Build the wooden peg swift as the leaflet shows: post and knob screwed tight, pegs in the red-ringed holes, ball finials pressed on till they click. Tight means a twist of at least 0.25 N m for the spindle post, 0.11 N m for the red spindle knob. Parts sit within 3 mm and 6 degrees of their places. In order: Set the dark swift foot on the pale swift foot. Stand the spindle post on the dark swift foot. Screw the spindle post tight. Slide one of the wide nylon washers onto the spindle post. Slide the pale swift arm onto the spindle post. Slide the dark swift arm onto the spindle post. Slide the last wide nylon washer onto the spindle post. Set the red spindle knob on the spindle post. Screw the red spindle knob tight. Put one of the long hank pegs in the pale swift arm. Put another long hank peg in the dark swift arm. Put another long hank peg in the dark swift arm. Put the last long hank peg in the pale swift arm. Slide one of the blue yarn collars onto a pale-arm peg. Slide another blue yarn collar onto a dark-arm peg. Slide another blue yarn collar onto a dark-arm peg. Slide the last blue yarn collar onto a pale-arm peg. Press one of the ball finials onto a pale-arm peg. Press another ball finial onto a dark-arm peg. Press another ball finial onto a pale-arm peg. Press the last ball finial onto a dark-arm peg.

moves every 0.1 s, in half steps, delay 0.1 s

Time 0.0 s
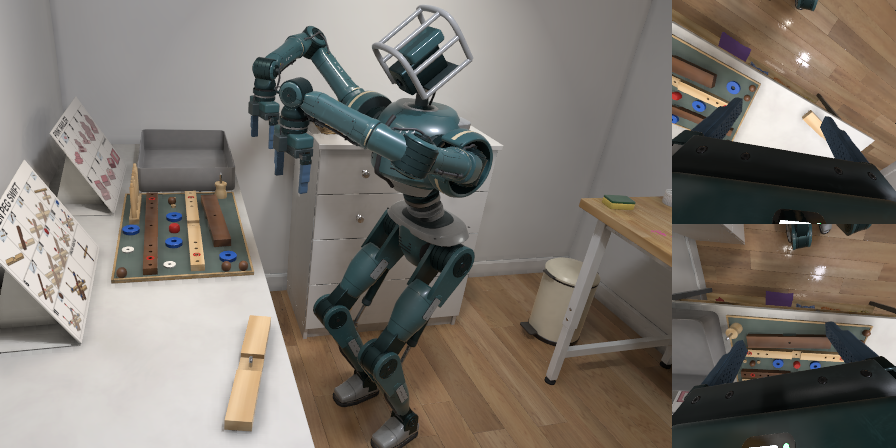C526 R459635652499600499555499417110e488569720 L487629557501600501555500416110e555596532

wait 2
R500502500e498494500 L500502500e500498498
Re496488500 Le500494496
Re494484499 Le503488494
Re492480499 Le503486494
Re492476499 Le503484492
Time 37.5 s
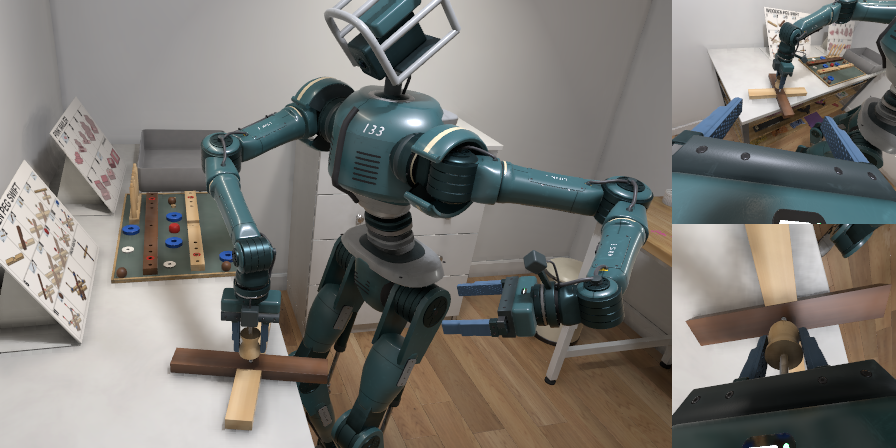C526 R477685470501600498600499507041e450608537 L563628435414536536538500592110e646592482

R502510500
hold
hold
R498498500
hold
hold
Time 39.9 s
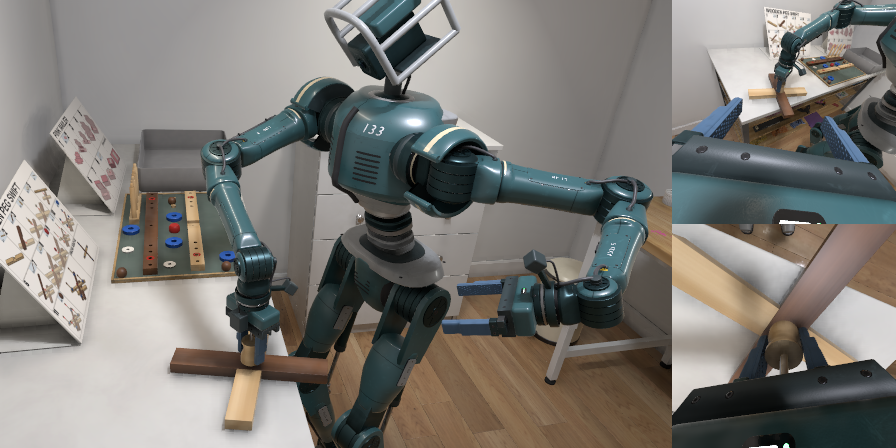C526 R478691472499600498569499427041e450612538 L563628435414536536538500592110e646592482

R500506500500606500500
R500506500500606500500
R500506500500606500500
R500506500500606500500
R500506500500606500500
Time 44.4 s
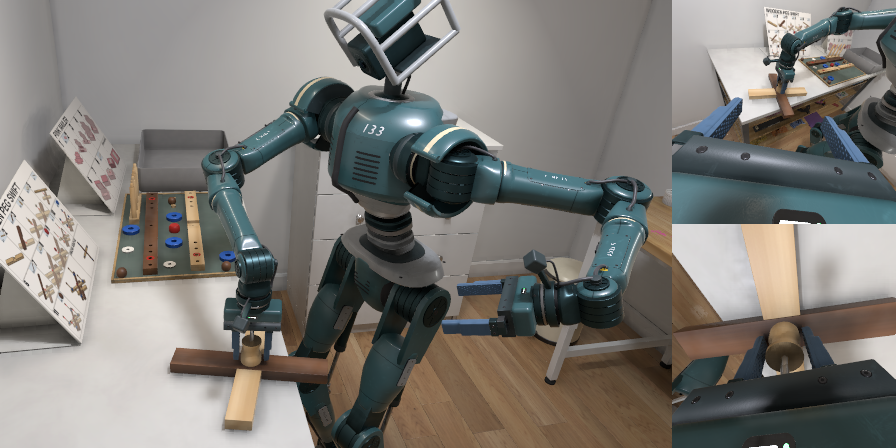C526 R479692472499600502402499481050e451618539 L563628435414536536538500592110e646592482

R500500502500398498500
R500500500500398498500
R498500500500396500500
R500500500500396500500
R502498500500396500500
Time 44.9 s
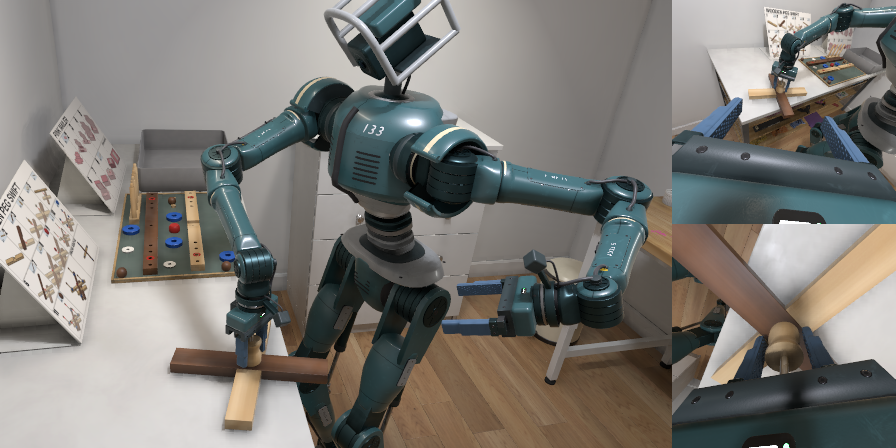C526 R478692473498600500470499405050e450614538 L563628435414536536538500592110e646592482

R502498502500396500500
R500500500500396500500
R498500500500398500500
R500500500500398500500
R500500500500398500500
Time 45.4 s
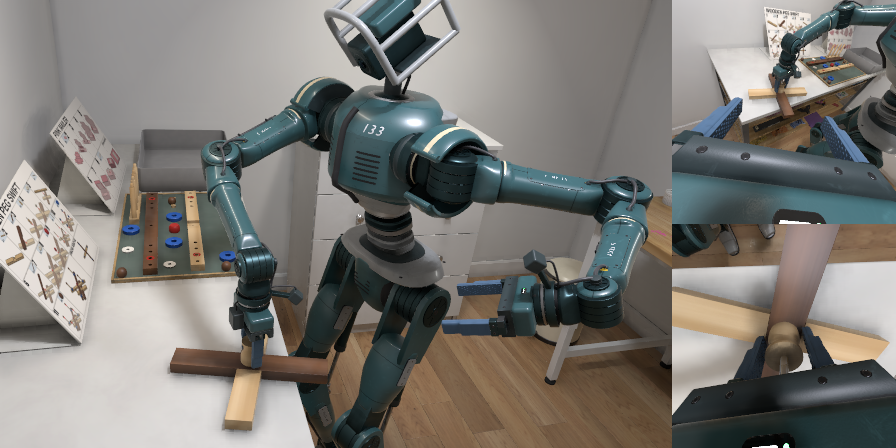C526 R478691472499600499562499422050e450612537 L563628435414536536538500592110e646592482

R500500500500396500500
R500500500500396500500
R500500500500404500500
R500500500500440500500
hold
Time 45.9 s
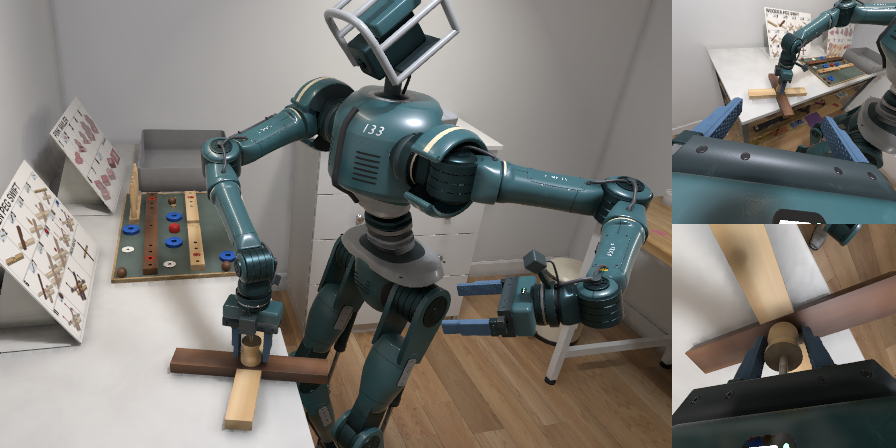C526 R478691472501600498600499496050e450610537 L563628435414536536538500592110e646592482

hold
R500500500500500500500
hold
R500500500500500500460
R500500500500500500460
R500500500500500500460
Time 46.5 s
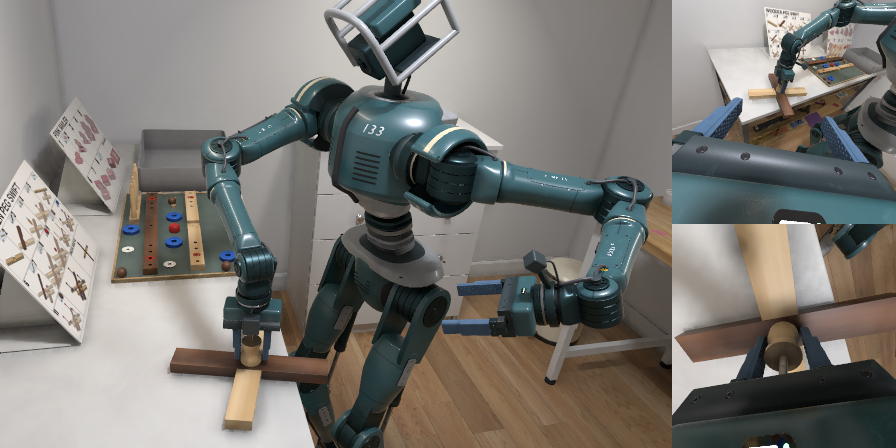C526 R478691472501600498600499505042e450610537 L563628435414536536538500592110e646592482

R500500500500500500490
R500500500500508500490
R500500500500544500490
R500500500500582500500
R500500500500600500500
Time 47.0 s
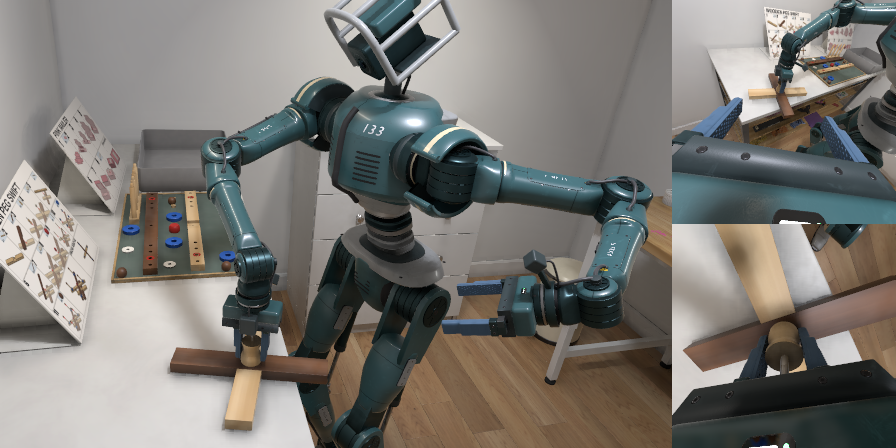C526 R478691472500600498598499483040e450610537 L563628435414536536538500592110e646592482

R500500500500604500500
R500500500502604500500
R500500500502602498500
R500500500500604500500
R500500500500604500500
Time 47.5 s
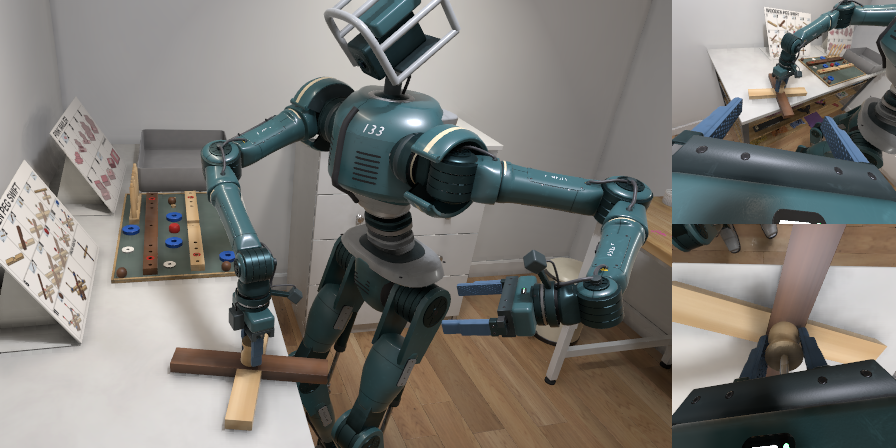C526 R478691472499600499532499405040e450613538 L563628435414536536538500592110e646592482

R500500500500604500500
R500500500502602500500
R500500500502604500500
R500500500500604500500
R500500500500604500500
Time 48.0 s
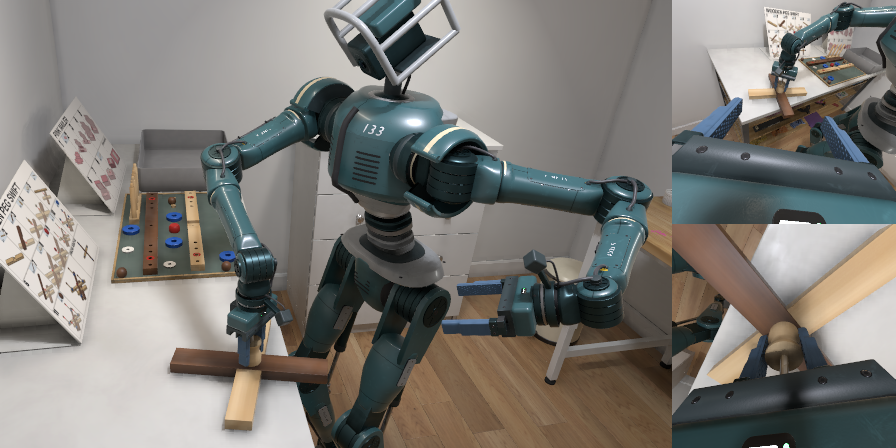C526 R478691473498600500440499420040e450615538 L563628435414536536538500592110e646592482

R500500502500604500500
R500500502500604498500
R500500500500604498500
R500500500500604500500
R500500500500602500500
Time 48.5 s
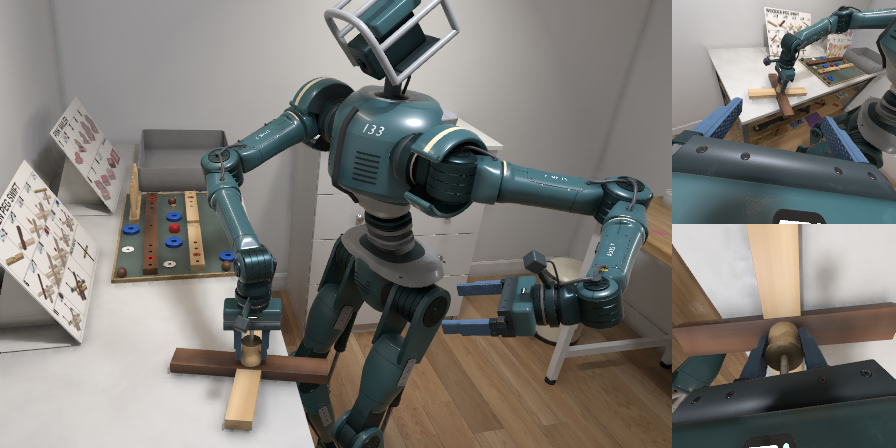C526 R479691472499600501400499496040e451617539 L563628435414536536538500592110e646592482

R500500500500602500500
R500500500500604498500
R500500500500604498500
R500500500500604500500
R502500500500604500500e505522509
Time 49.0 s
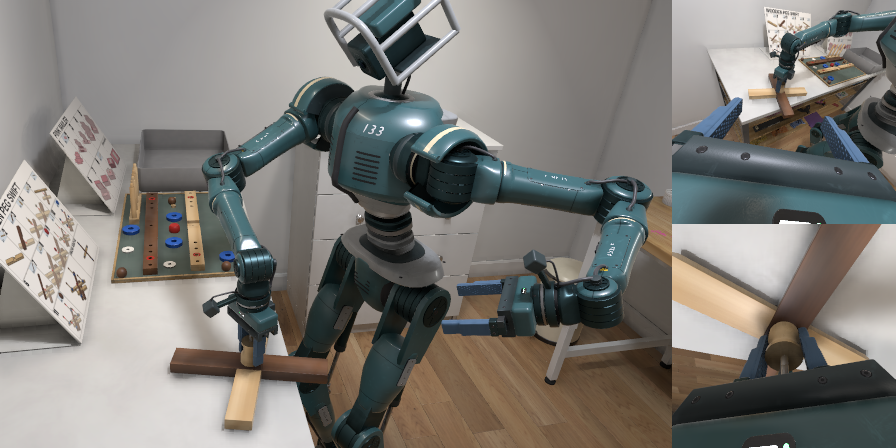C526 R479691472501600502440499580040e451620540 L563628435414536536538500592110e645592482

R502500500500604500500
R502500500500604500500
R502500500498602500500
R502500500498602498500
R500500500500596498500
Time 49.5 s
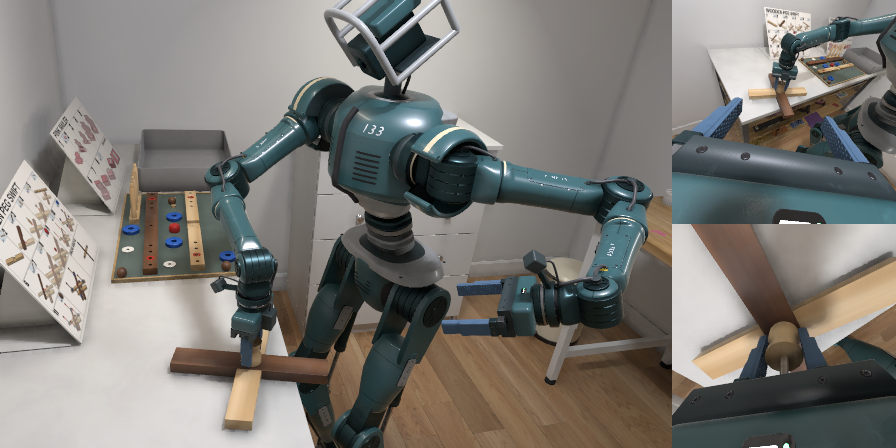C526 R479692472501600500532499595040e453626542 L563628435414536536538500592110e645592482

R500500500500562500500
hold
hold
hold
R502500500500500500514
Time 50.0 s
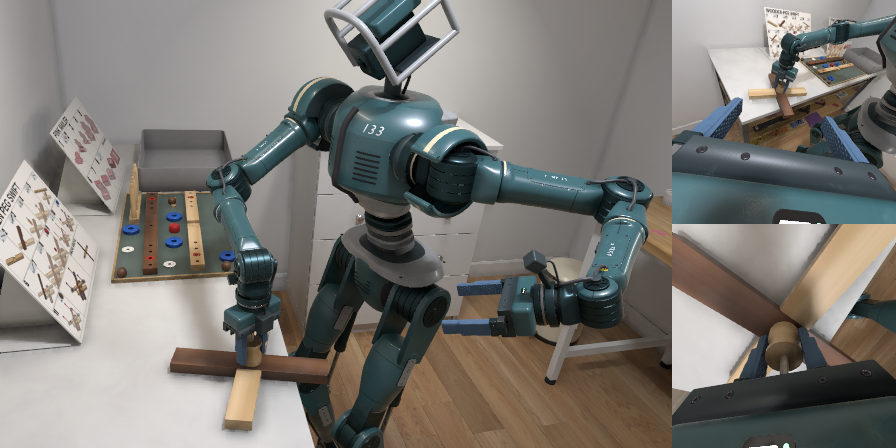C526 R478692472501600499564499576040e454628543 L563628435414536536538500592110e646592482

R502500500500500500510
hold
hold
R498500500500476500500
R498500500500434500500
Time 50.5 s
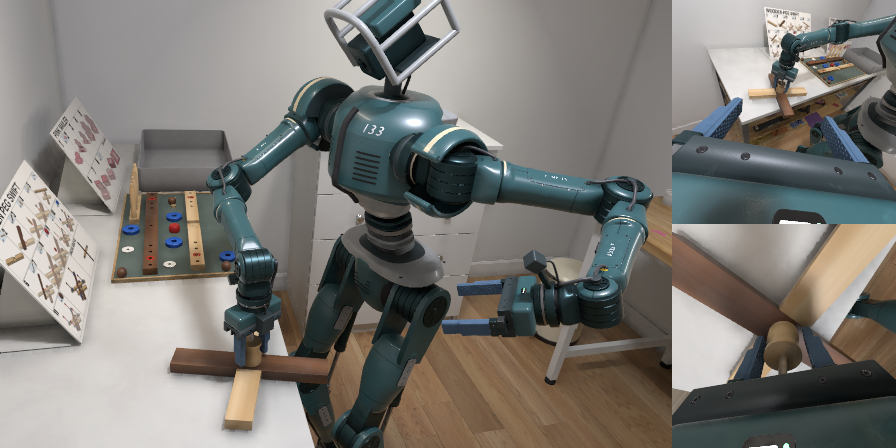C526 R479692472502600500559499581050e454628543 L563628435414536536538500592110e646592482

R500500500500406500500
R500500500500398500500
R500500500500398500500
R500500500500396500500
R500500500500396500500
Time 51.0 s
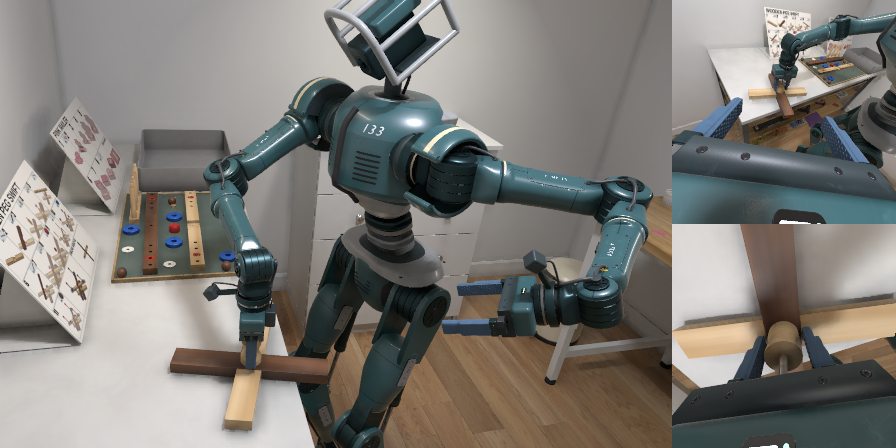C526 R479692472501600501470499595050e452623541 L563628435414536536538500592110e646592482

R500500500500396500500
R500500500500396500500
R500500500500398500500
R500500500500396500500
R500498500500396500500
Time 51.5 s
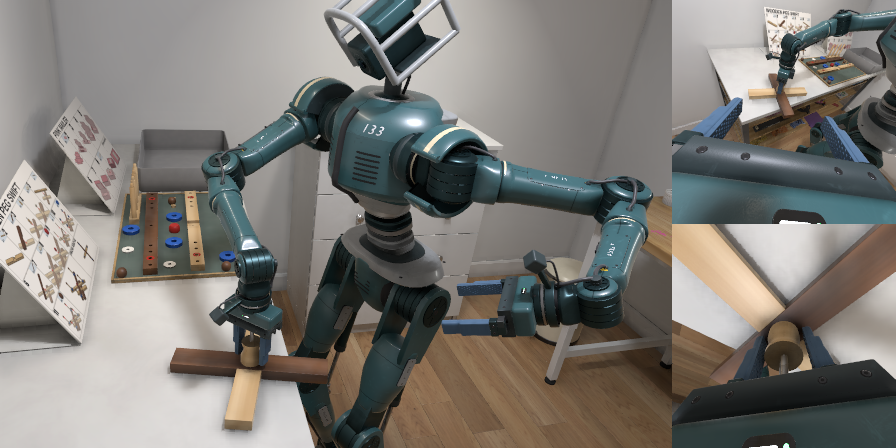C526 R479692472500600502408499538050e451620540 L563628435414536536538500592110e646592482

R500500500500396500500
R500500500500398498500
R500500500500396500500
R500500500500396500500
R500500500500396500500
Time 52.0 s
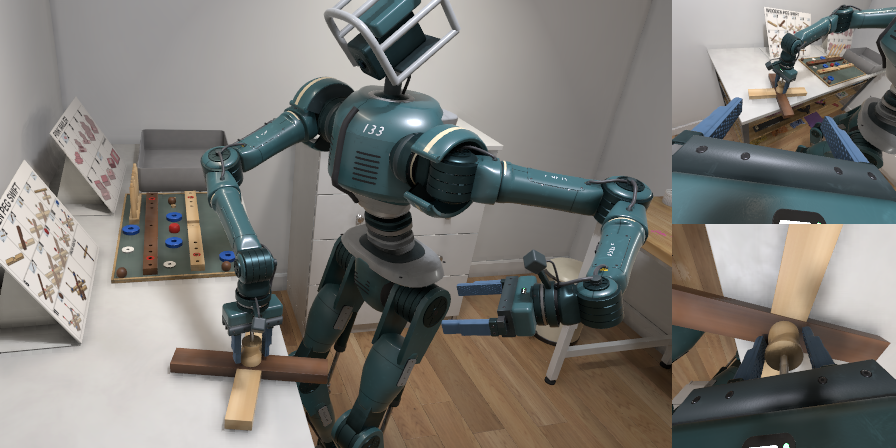C526 R479692473499600501417499444050e450616539 L563628435414536536538500592110e646592482

R500500500500396500500
R502500500500396500500
R500500500500396500500
R500500500500396500500
R500498500500398500500
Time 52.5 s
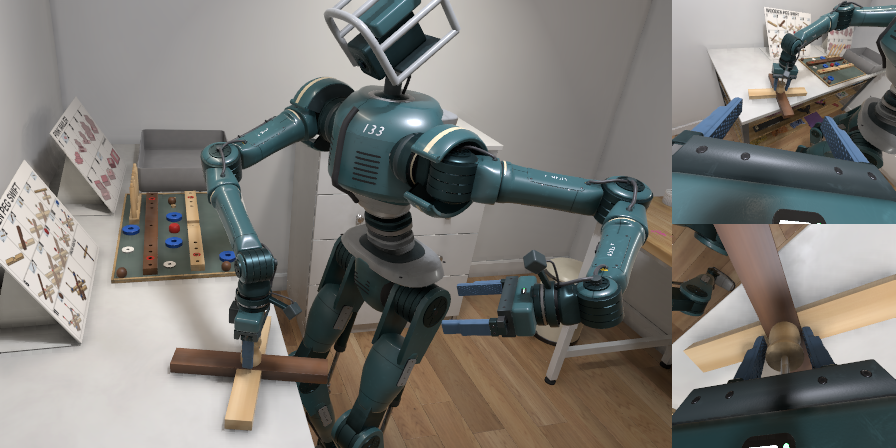C526 R478692473498600499510499401050e450613538 L563628435414536536538500592110e646592482

R500498500500398500500
R500500500500396500500
R500500500500396500500
R498500500500398500500
R498500500500396500500
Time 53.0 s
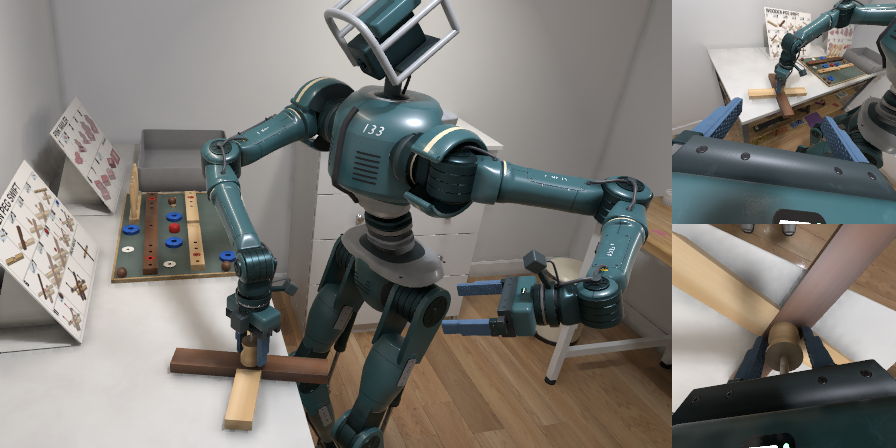C526 R478691472500600498588499452050e450611537 L563628435414536536538500592110e646592482

R500500500500396500500
R500500500500420500500
R500500500500462500500
hold
hold
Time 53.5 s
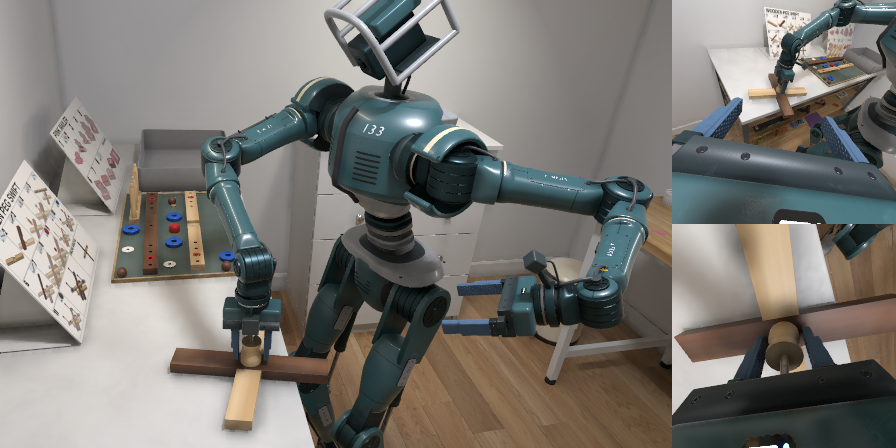C526 R478691472501600498600499506050e450610537 L563628435414536536538500592110e646592482

R500500500500500500460
R500500500500500500460
R500500500500500500460
R500500500500500500490
R500500500500508500490
